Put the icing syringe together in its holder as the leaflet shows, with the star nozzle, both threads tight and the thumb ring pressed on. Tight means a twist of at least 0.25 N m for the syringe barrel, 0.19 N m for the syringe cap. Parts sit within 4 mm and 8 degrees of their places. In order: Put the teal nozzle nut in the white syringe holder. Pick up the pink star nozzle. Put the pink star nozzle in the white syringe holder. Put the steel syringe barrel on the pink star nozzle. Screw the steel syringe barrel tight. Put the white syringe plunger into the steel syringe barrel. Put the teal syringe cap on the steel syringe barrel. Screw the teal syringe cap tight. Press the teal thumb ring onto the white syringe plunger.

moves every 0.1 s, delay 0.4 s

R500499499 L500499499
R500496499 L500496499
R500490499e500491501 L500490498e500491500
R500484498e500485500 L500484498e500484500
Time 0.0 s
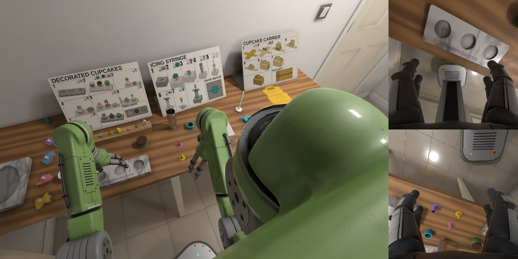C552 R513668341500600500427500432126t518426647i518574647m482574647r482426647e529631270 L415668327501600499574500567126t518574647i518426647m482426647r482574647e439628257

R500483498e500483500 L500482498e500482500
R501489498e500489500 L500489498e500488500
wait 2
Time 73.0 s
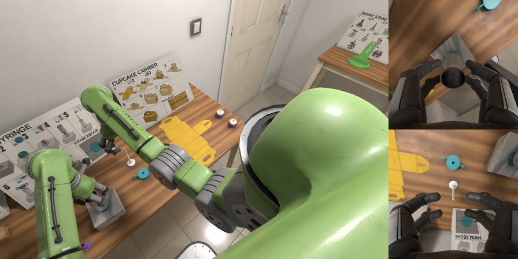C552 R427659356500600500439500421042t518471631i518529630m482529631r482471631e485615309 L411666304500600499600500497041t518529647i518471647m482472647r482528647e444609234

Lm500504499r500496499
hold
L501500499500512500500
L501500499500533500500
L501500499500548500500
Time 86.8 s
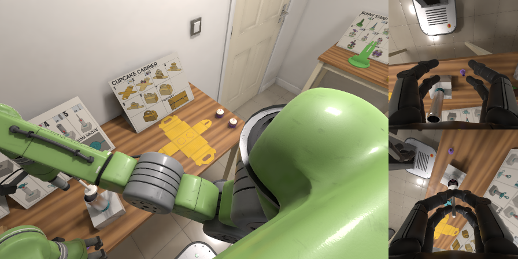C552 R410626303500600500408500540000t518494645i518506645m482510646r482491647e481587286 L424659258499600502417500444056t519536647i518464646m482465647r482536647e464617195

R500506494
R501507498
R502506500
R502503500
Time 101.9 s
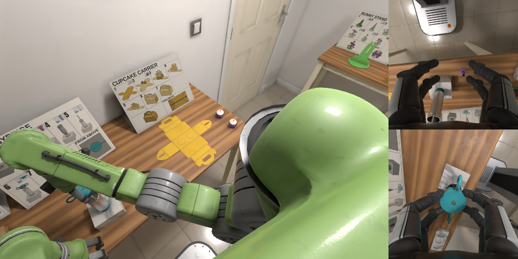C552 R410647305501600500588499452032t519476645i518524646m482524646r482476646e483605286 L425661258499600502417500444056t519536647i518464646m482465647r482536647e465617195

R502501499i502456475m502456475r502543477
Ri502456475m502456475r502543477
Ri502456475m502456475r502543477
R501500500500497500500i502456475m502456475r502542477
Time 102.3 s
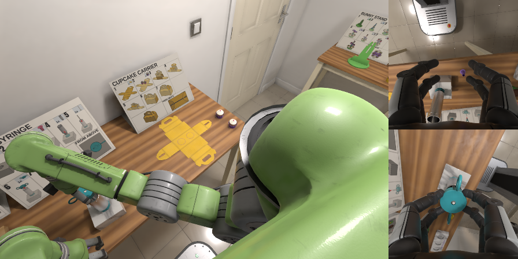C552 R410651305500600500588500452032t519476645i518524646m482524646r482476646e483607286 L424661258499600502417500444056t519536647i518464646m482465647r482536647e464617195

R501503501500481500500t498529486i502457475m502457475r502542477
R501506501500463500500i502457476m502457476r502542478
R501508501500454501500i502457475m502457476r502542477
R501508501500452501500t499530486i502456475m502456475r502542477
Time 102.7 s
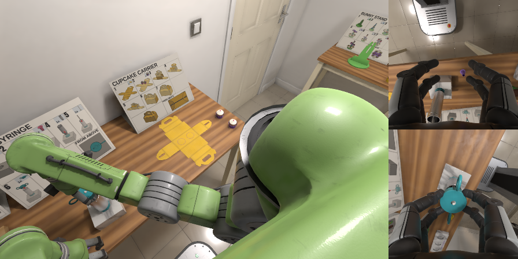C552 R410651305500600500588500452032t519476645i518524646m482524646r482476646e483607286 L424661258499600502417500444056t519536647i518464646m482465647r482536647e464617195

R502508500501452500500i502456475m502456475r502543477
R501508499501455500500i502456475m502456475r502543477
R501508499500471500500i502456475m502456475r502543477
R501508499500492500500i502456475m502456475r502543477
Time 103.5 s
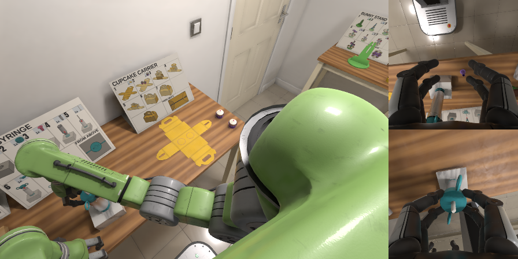C552 R409657304500600501586500551032t519476645i518524646m482524646r482476646e482616287 L425661258499600502417500444056t519536647i518464646m482465647r482536647e464617195

R501503499500559500500i502456476m502457476r502543477
R501503499500559500500i502456476m502457476r502543477
R501503499500558500500i502456476m502457476r502543477e503494500
R501503499500558500500i502456476m502457476r502543477
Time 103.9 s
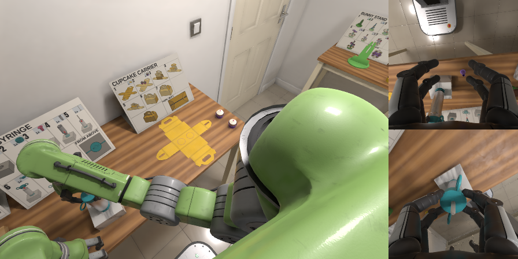C552 R409658305500600500600500504032t519476645i518524646m482524646r482476645e482614287 L424661258499600502417500444056t519536647i518464646m482465647r482536647e464617195

R501504499500558500500i502456476m502457476r502543477
R502504498500558500500i502456476m502457476r502543477
R502504499500559500500i502456476m502457476r503543477
R502504499500559501500i502456476m503457476r503543477
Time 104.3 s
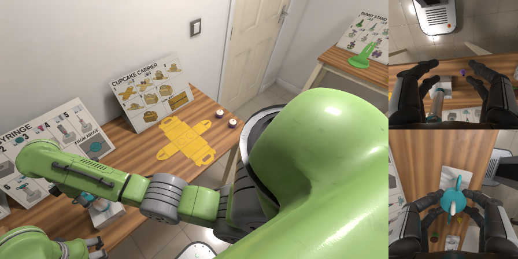C552 R409658306500600500578500437032t519476645i518524645m482524646r482476646e483610286 L424661258499600502417500444056t519536647i518464646m482465647r482536647e464617195

R502504499500558501500i503456476m503457476r503543477e503496499
R502504498499558500500i503457476m503457476r503543477e502497499
R502505498499558500500i503457476m503457476r503543477
R502505499500559500500i503457476m503457476r503543477
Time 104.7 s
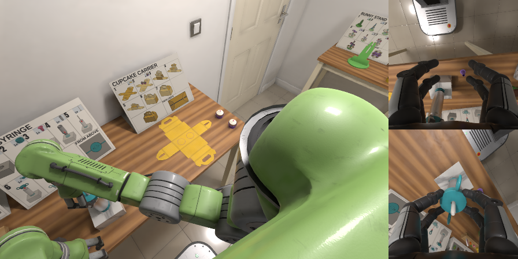C552 R410659306500600500497500400032t519476645i518524645m482524646r482476646e484606286 L424661258499600502417500444056t519536647i518464646m482465647r482536647e464618195

R502505499500559500500i503457476m503457476r503543477
R501505499500559500500i503457476m503457476r503543477
R501504499500558500500i503457476m503457476r503543477e501498500
R501504499500559500500i503457476m503457476r503543477e501502500
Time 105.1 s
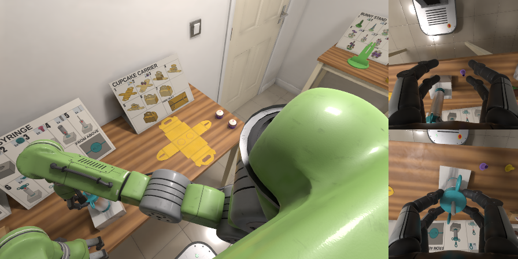C552 R411659305500600500425500434032t519476645i518524645m482524646r482476646e484604286 L424662258499600502417500444056t519536647i518464646m482465647r482536647e464618195

R501504499500559501500i503457476m503457476r503543477e502503500
R502504499500558501500i503457476m503457476r503543477e502501500
R502504499500558500500i503457476m503457476r503543477e501503500
R501505500500559500500i503457476m503457476r503543477e501502500
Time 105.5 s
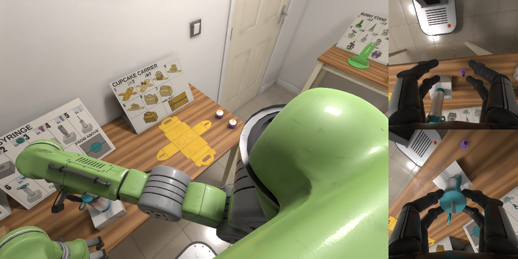C552 R410659305500600500401500510032t519476645i518524645m482524646r482476645e484600286 L424661258499600502417500444056t519536647i518464646m482465647r482536647e464618195

R501505500500559500500i503457476m503457476r503543477e501503500
R501505500500559500500i503457476m503457476r503543477e501502499
R501505500500559500500i503457476m503457476r503543477e500503499
R501505501501555500500i503457476m503457476r503543477e500502499
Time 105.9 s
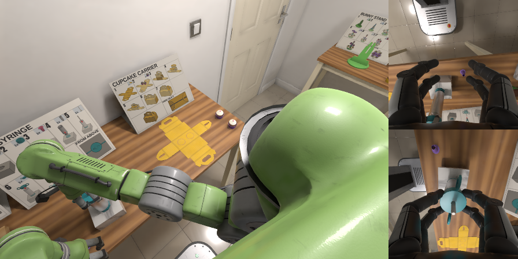C552 R410659304500600500440500580032t519476645i518524645m482524646r482476645e485600286 L424661258499600502417500444056t519536647i518464646m482465647r482536647e464618195

R500502501501536500500i503457476m503457476r503543477
R501502500i503457476m503457476r503543477
R501502500500503500500i503457476m503457476r503543477
Ri503457476m503457476r503543477
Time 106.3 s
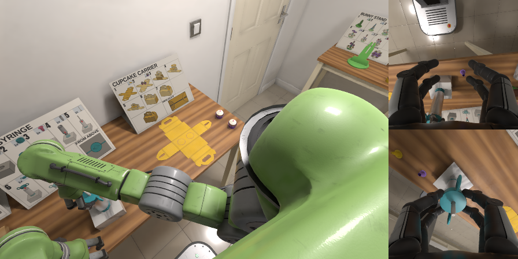C552 R410660304499600499508501600032t519476645i518524645m482524646r482476646e485601286 L424661258499600502417500444056t519536647i518464646m482465647r482536647e464618195

Rt499523490i503465484m503465484r503534485
Rt499508498i501487497m501487497r501513497
R501501501t500499500i500500501m500500501r500500501
R501500500t500499500i500501500m500501500r500499500
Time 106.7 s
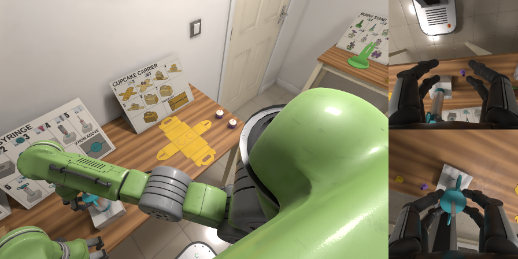C552 R409660304500600500548500588032t519476645i518524645m482524645r482476645e485600286 L424661258499600502417500444056t519536647i518464646m482465647r482536647e464618195

R501499500t500499500i500501500m500501500r500499500
R501492500t500499499i500502499m500502499r500499499
R501483501500498500500t500495500i500505500m500506500r500495500
R501475500500488500500t499490500i500510500m500511500r500490500e499493501
R503474500500476500500t499492501e498494501
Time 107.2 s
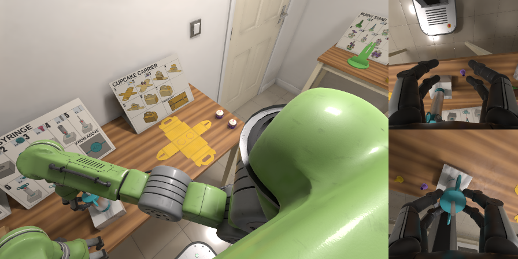C552 R409660304500600500548500588036t519474646i518526646m482526646r482474646e485600286 L424661258499600502417500444056t519536647i518464646m482465647r482536647e464618195

R502482499500461500500i500505500m500505500r500495500e498499501
R501492500500450500500
R501499500500444500500
R501499501500443500500
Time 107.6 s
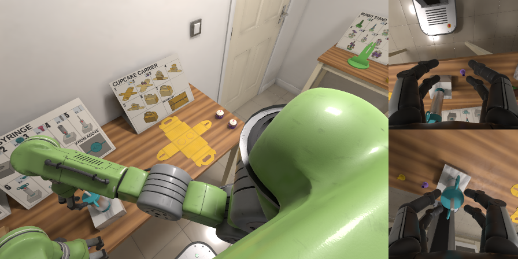C552 R410654304500600500542500591047t519468646i518531646m482532646r482468646e485598286 L425661258499600502417500444056t519536647i518464646m482465647r482536647e465618195

R501500500500443500500
R501499499500443500500
R501499499500443500500
R501499499500443500500
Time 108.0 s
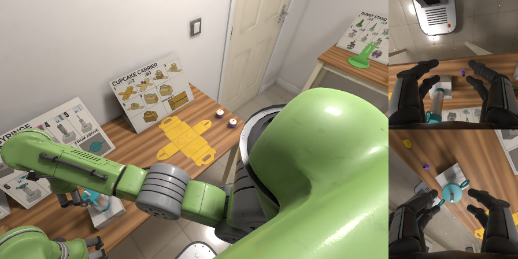C552 R410648304499600500477500597056t518464646i518536646m482537646r482464646e484598286 L424660258499600502417500444056t519536647i518464646m482465647r482536647e464617195

R501499500500443500500
R502500500500443500500
R502500500501443500500
R501499500501443500500
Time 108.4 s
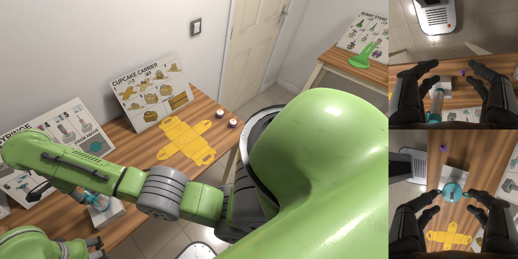C552 R411648304500600500413500549056t518464646i518536646m482537646r482464646e484601286 L425660258499600502417500444056t519536647i518464646m482465647r482536647e464617195

R501499500500443500500e499502501
R502499500500443500500
R502499500500443500500e499500500
R501500500500443500500e499499500
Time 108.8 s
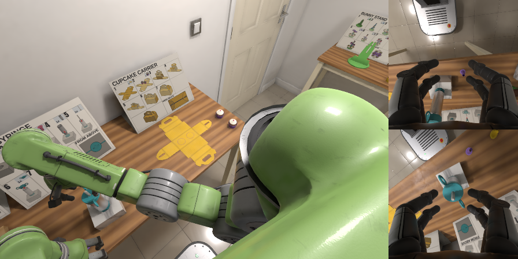C552 R411648305500600500405500469056t518464646i518536646m482537646r482464646e483605287 L425660258499600502417500444056t519536647i518464646m482465647r482536647e464617195

R501500500500443500500e499498500
R502500499500442500500
R502499499500442500500e501500499 Le500501500
R502499499501443500500e501499500
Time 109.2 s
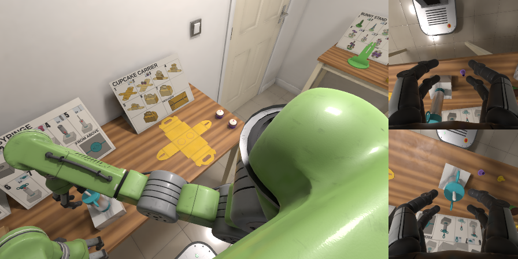C552 R411649305500600500459500409056t518464646i518536646m482537646r482464646e482607287 L425661258499600502417500444056t519536647i518464646m482465647r482536647e464618195

R502500499501443500500e501498499 Le500502501
R502500499500443500500
R501499500500443500500e500500500 Le500502501
R501500500500443500500e500500501
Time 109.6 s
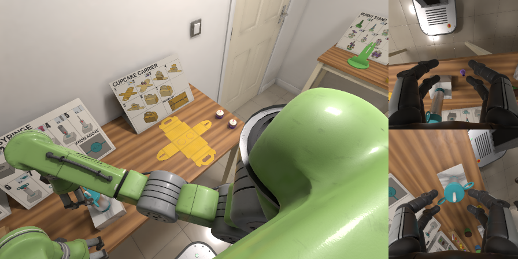C552 R410649305500600500529500404056t518464646i518536646m482537646r482464646e482607287 L424661258499600502417500444056t519536647i518464646m482465647r482536647e465618195

R501500500500443500500
R501501500500445500500
R500510499500456501500
R499522499500469501500
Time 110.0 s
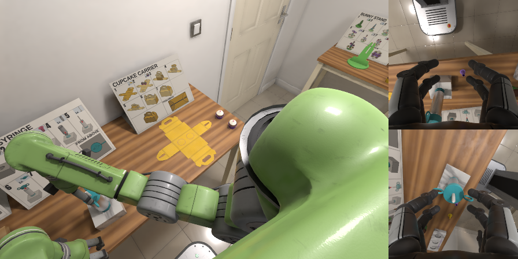C552 R410650305500600500594500466056t518464646i518536646m482537646r482464646e482608287 L424662258499600502417500444056t519536647i518464646m482465647r482536647e464619195

R500526500500485500500
R501522500500495500500
R502513500
R502505499
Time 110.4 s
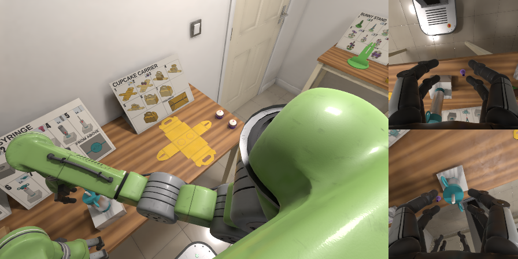C552 R409652305500600500592500540056t518464646i518536646m482537646r482464646e482611287 L424662258499600502417500444056t519536647i518464646m482465647r482536647e464619195

hold
Rt500503500i500497500m500498500r500502500
R501500500t500508500i500492500m500492500r500508500
Rt500512500i500488500m500488500r500512500
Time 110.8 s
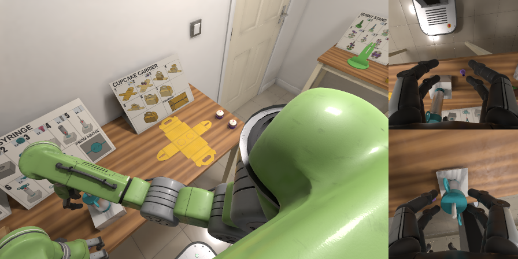C552 R409661304500600500585500552056t518464646i518536646m482537646r482464646e482617287 L425662258499600502417500444056t519536647i518464646m482465647r482536647e464619195

R501500500t500511500i500489500m500488500r500512500
R501500499500504500500t500504499i500495499m500495499r500505499
R501499499500523500500t500511496i500482494m500480494r500519494
R502499499500543500500t500521491i500469486m500466486r500533486
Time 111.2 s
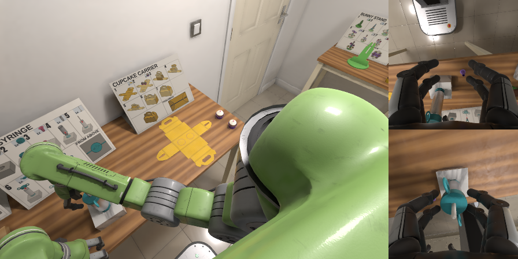C552 R409661304500600500585500552050t518467647i518533646m482534646r482466646e482617287 L424662258499600502417500444056t519536647i518464646m482465647r482536647e464619195

R502499500500554500500t500522491i500468486m500465485r500534485
R502499500500557501500t500524489i500466483m500462482r500538482
R502499500500558501500t499526488i500463481m500459479r500542479
R502499500500557500500t499527487i500461479m500457477r500544476
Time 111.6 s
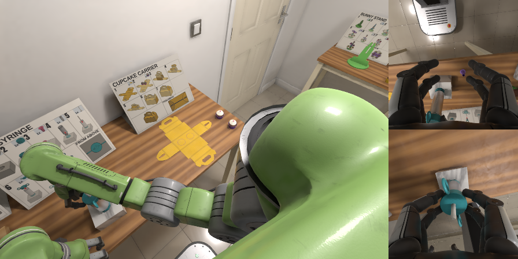C552 R409661304500600500591500541032t518476646i518524646m482528646r482473646e482617286 L424662258499600502417500444056t519536647i518464646m482465647r482536647e464619195

R502499500500557500500
R501499500500557500500
R501499500500557500500e500495500
R501498500500557500500
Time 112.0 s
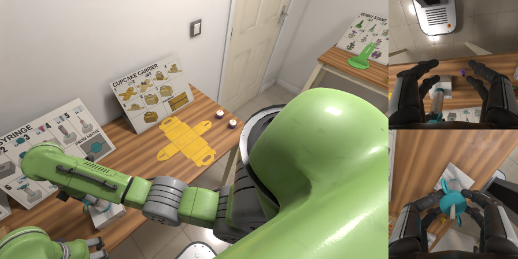C552 R410662305500600500593500463028t519478645i518522645m482526646r482474646e484613286 L425662258499600502417500444056t519536647i518464646m482465647r482536647e464619195

R501498500500557500500
R501498500500557500500
R501499500500557500500
R501498500501556500500
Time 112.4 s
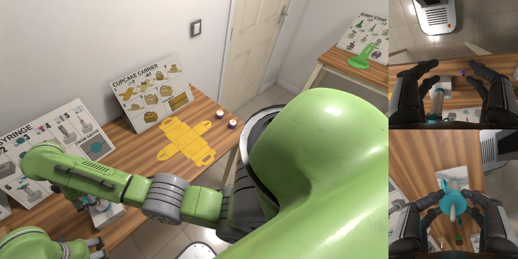C552 R410662305500600500536500407028t519479645i518522645m482526646r482474646e485610286 L424662258499600502417500444056t519536647i518464646m482465647r482536647e464619195

R501498500501557500500
R502499500500557501500
R501499500500557501500
R501500500500557500500e500497500
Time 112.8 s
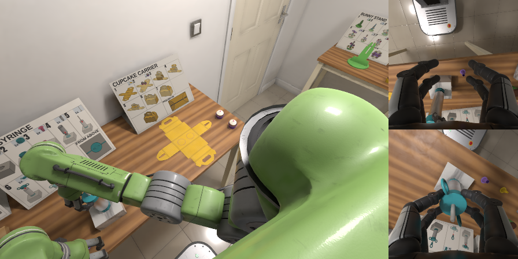C552 R411661305500600499456500410028t520479645i518522645m482526646r482474646e485606286 L425662258499600502417500444056t519536647i518464646m482465647r482536647e464619195

R501499500500557500500 Le500495501
R501499500500557500500e500501500
R501499500501557500500
R501499500501557500500
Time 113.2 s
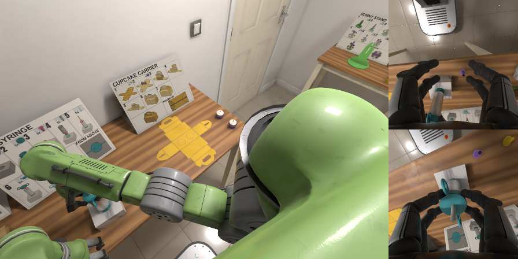C552 R411661305500600500404500471027t520479644i518522645m482526646r482474646e485601286 L425662258499600502417500444056t519536647i518464646m482465647r482536647e464619195

R501499500501557501500t498525488i501461479r501544476
R502499500501557501500
R502499500500558501500i501461479m501457477r501543477
R502499501500557500500
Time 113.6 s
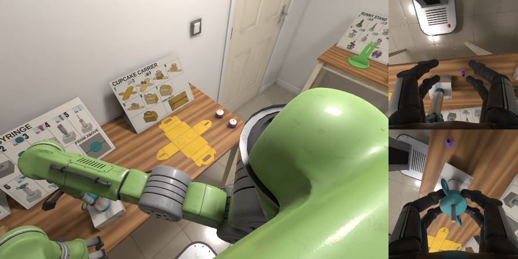C552 R411660304500600499414501550027t520479644i518522645m482526646r482474646e485600286 L424661258499600501417500444056t519536647i518464646m482465647r482536647e464618195

R502499501500556500500
R502499501501553500500
R502499500501535500500
hold
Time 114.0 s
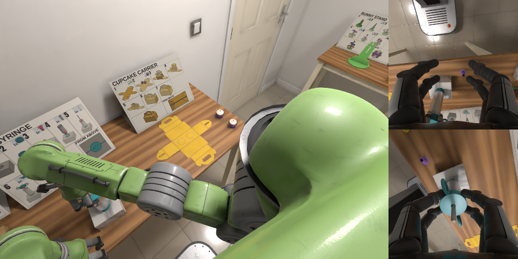C552 R410661304500600500479500598027t519479644i518522645m482526646r482474645e485595286 L424661258499600502417500444056t519536647i518464646m482465647r482536647e464618195

R501499500501502500500t499523490i501465482m501460479r501540480
Rt499516494i501473488m501468486r501532486
Rt499512496i501480492m501476491r501524491
R502498500t500504499i500493498m500491498r500509498e500503500
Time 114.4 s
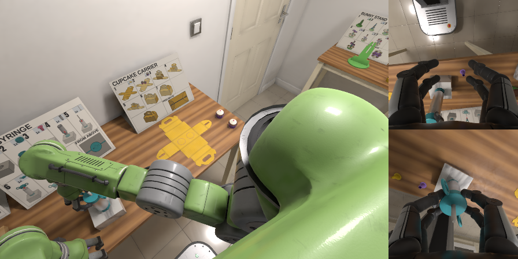C552 R410661304500600500543500590027t519479644i518522645m482526646r482474645e486593286 L425661258499600502417500444056t519536647i518464646m482465647r482536647e464618195

Rt500500499i500500501m500501500r500501500e500505500
R501497500t500500499i500501500m500501500r500499500
R501496499t500499500i500501500m500501500
R501489499t500499500i500501499m500501500r500499500
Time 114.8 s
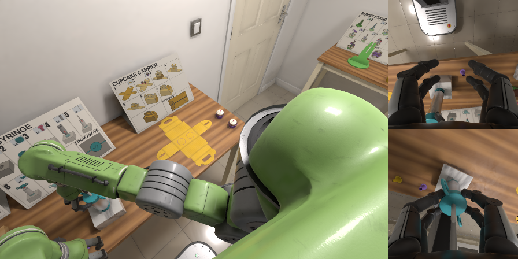C552 R410661304500600500548500588028t519478645i518522645m482526646r482474646e485593286 L425661258499600502417500444056t519536647i518464646m482465647r482536647e464618195

R501481499500497500500t499495500i500506500m500505500r500495500
R501475499500481500500t499489501i500512500m500509500r500491500
R501475499500463500500i500510501m500507500
R501483499500451500500r500496500
